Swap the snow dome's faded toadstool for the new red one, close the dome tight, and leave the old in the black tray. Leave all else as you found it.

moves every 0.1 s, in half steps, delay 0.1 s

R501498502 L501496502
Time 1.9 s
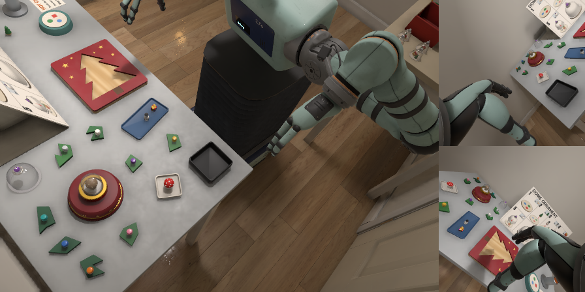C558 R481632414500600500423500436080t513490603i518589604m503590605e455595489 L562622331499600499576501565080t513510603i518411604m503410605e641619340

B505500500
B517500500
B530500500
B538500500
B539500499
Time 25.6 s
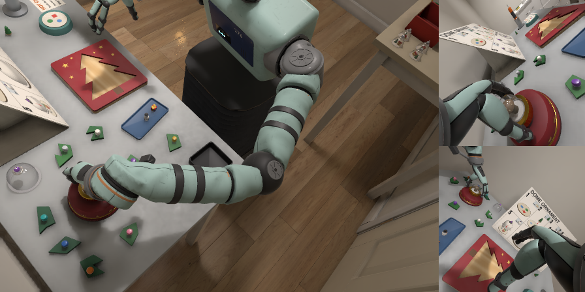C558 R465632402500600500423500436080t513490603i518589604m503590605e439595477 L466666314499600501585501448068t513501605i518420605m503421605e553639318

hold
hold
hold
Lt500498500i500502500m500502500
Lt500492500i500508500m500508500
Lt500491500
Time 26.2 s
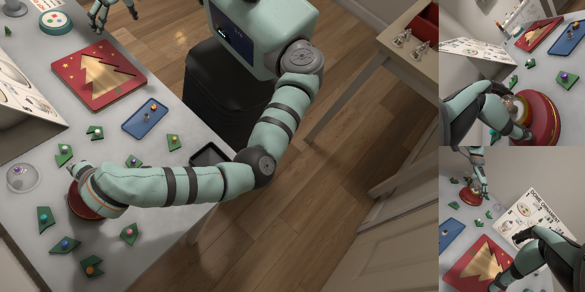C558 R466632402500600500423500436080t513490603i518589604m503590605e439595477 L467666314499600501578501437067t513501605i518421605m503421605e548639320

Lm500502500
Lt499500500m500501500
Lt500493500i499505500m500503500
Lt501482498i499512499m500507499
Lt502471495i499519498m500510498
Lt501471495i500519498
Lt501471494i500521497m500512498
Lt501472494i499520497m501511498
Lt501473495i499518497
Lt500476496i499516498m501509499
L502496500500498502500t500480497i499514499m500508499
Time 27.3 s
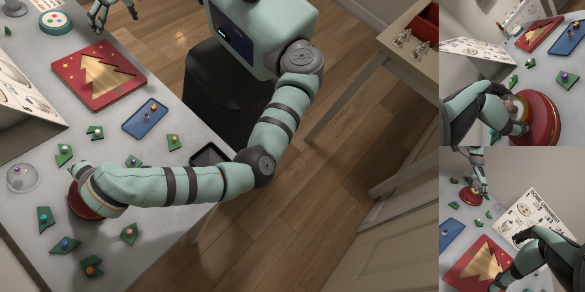C558 R465632402500600500423500436080t513490603i518589604m503590605e439595477 L467666314500600501578501437050t514492605i518429605m503429605e549639320

L502496500500476500500t500482498i499512499m500507499
L504496501500452500500t500483498i499511499
L503496503500442500500t500484498m500506499
L502496500500438500500
L502496500500438502500t501482498i500512499m500507499
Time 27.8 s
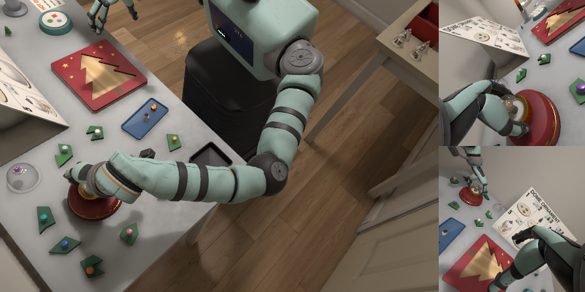C558 R465632402500600500423500436080t513490603i518589604m503590605e439595477 L466666314500600500595500468051t513493604i518429605m503429605e555639317

L502496500500438502500t501480498i499514499m500508499
L502496500500438500500
L504496501500438500500t501479497
L504496501500438500500t501477497i499516498m500509499
L504496501500438500500
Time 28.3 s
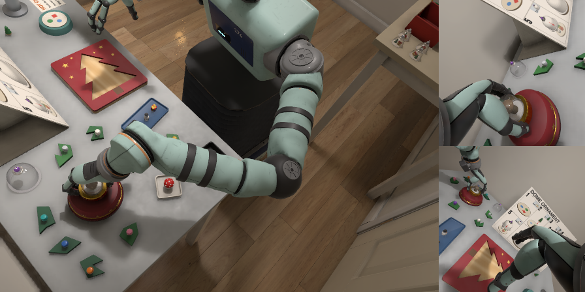C558 R465632402500600500423500436080t513490603i518589604m503590605e439595477 L466666315499600500596501527051t513492604i518429605m503428605e561635315

L504496501500438500500i499517498
L504496501500440500500
L504496501500440500500t500478497i499516498
L504496501500438500500t500479497
L504496501499438498500i499515498
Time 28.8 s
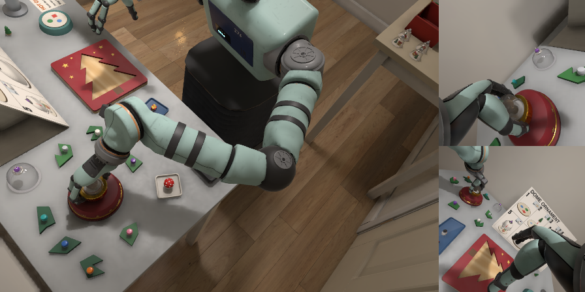C558 R465632402500600500423500436080t513490603i518589604m503590605e439595477 L465666315499600500564501577051t514492605i518429605m503429605e556630317

L504496501499438498500
L504496501500438500500
L504496501500438500500
L503496503500440498500
L503496503500440498500
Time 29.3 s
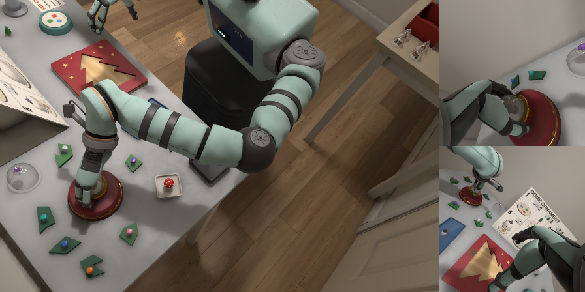C558 R465632402500600500423500436080t513490603i518589604m503590605e439595477 L465666315500600499510501599051t514492605i518429605m503429605e544624323

L505494503500438500500
L505492503498440500500
L503492503498462500500
L505492503500488500500
hold
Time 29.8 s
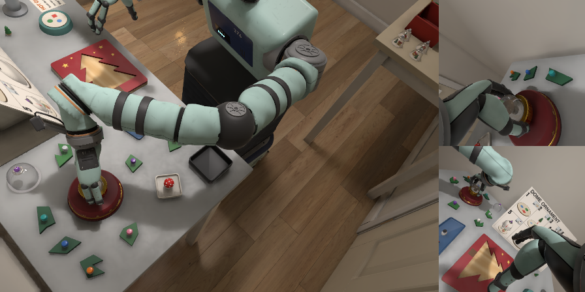C558 R465632402500600500423500436080t513490603i518589604m503590605e439595477 L464666314500600499464501593051t514492605i518429605m503429605e533618332

Lt498479497m501508499
L505496503500500500500
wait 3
Lt498481498i499513499m500507499
Lt499491500i500506500m500503500
Lt500501500i500499500m500499500
hold
L503496503t500501500i500498500m500498500
Lt499502500i500498500m500498500
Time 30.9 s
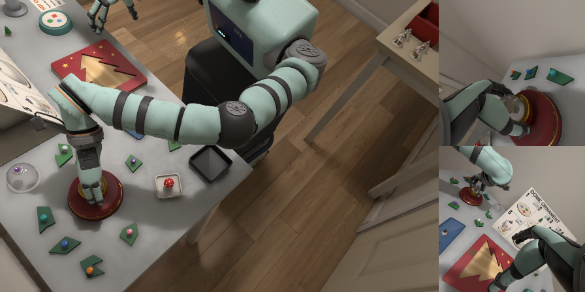C558 R465632402500600500423500436080t513490603i518589604m503590605e439595477 L464665314500600499464501593055t514495605i519427605m504427606e533618332

Lt500504500i500497500m500496500
Lt499507500i499494500m500494500
Lt499505500
hold
hold
L504496501500524500500
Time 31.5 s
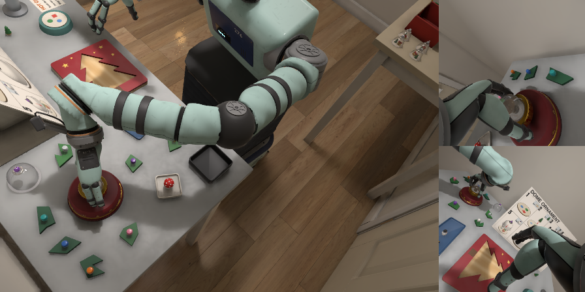C558 R465632402500600500423500436080t513490603i518589604m503590605e439595477 L464665314500600499464501593068t513501605i518420605m504421606e532618332

L504496501500556500500
L504496501500570500500
L502496500502574500500
L502496500502576500500
L504496501500574500500
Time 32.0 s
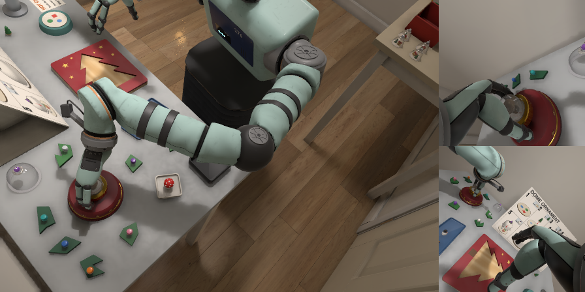C558 R465632402500600500423500436080t513490603i518589604m503590605e439595477 L465665315500600499520501598068t513501605i518420605m504421606e543624323

L504496501500574502500
L502498500501576502500
L502498500502576500500
L502498500502574500500
L502498500502574500500
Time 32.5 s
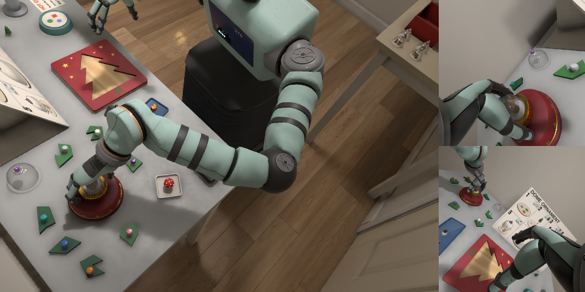C558 R466632402500600500423500436080t513490603i518589604m503590605e439595477 L466665315500600499580501560068t513501605i518420605m504421606e557632316

L502498500502574500500
L501498502502574500500
L501498502502574500500
L500498502500576500500
L500498502500576500500
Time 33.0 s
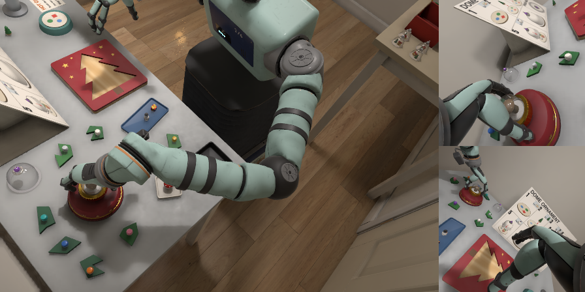C558 R466632402500600500423500436080t513490603i518589604m503590605e439595477 L467666314500600500600500492068t513501605i518420605m504421606e560637315

L501498502500574500500
L501496502500574500500
L501496502500552502500
L501496502500520502500
hold
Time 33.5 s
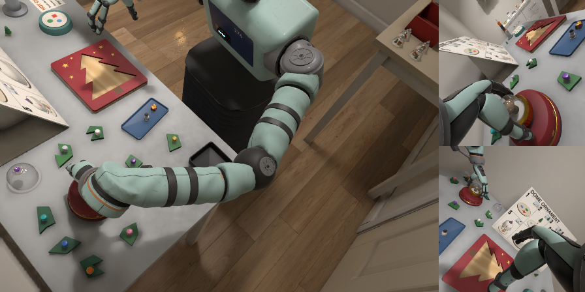C558 R465632402500600500423500436080t513490603i518589604m503590605e439595477 L466666314498600501578502437068t513501605i518420605m504421606e549639320

hold
Li500501500
Lt500494500i500507500m500506500
Lt500489500i500512500m500511500
Lt500489500i500505500
Lt499497500i500499500
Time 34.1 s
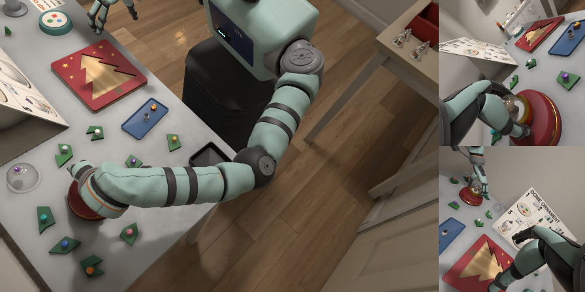C558 R465632402500600500423500436080t513490603i518589604m503590605e439595477 L466666314499600501578502437054t513494605i518428605m504428606e549639320

Lt500495500i500505500m500502499
Lt500484498i500513499m500506498
Lt501473496i500519498m500510498
Lt502472495i499519498m500510498
Lt502471494i499520497m500512498
hold
Lt501473495i499519497
Lt501475496i499518498
Lt501479497i499515498m501510499
L504496501500482500500t501482498i499513499m501508499
L504496501500456500500t500484498i499512499
L504496501498442500500t501485499i499511499m500507499
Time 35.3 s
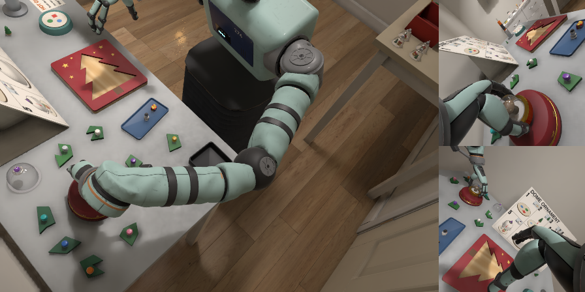C558 R465632402500600500423500436080t513490603i518589604m503590605e439595477 L466666314499600501581501442051t513493605i518429605m504429605e550639319

L502496500500438500500t501484499
L502496500500438500500t501480498i499514499m500509499
L504496501500438500500t502475496i499516498m500510498
L504496501500438500500t502474496i499518498m500511498
L504496501500438500500
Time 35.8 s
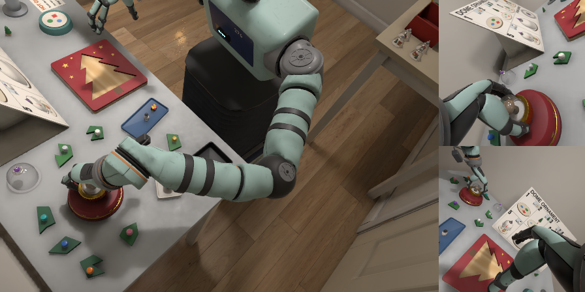C558 R465632402500600500423500436080t513490603i518589604m503590605e439595477 L466665314499600500600501496051t513493605i518429605m504429605e560637316

L504496501500438500500
L504498501500438500500t501476496i499517498
L503498503500438500500
L503496503500438500500
L503496503500438500500
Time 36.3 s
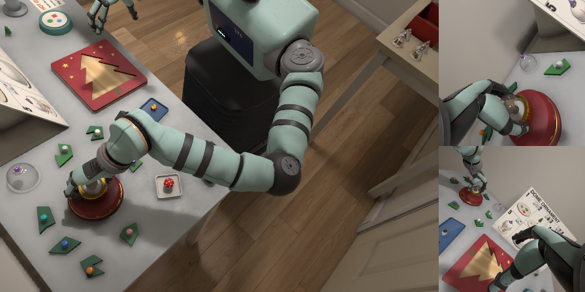C558 R465632402500600500423500436080t513490603i518589604m503590605e439595477 L466665315499600500582501557050t513492605i519429605m503429605e558631316

L501496502498438500500t501478496m501510498
L504496501498438500500
L504496501500438500500
L504496501500438498500t501480497i498515498
L503496503500438498500t501481498i498513499m500508499
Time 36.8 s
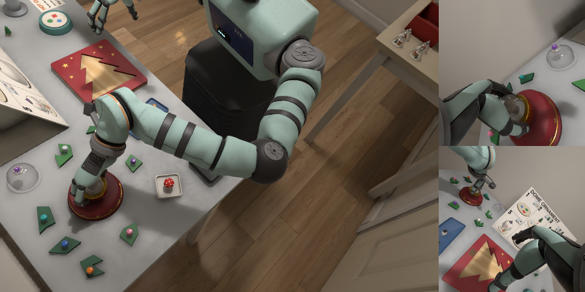C558 R465632402500600500423500436080t513490603i518589604m503590605e439595477 L465665315499600499541501591051t514493604i519429605m504429605e550627319

L503496503500438500500t500482498
L503496503498438500500t500483498i499512499m500507499
L501494502499438498500
L501492502500438500500
L501492502500458500500t500480498i499513499m501508499
